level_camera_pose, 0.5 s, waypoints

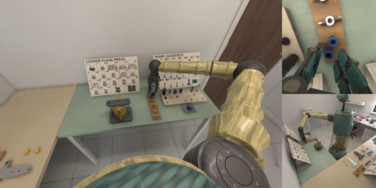R 96 619 673, 0 100 -1, -93 0 37, 34. Base. Head -33 44. Camera 1459, 0 70 72, 100 0 0
R524655418500600499407500537034 B500500500 E500500

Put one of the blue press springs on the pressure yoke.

R524660418500600500407500537034 E501500
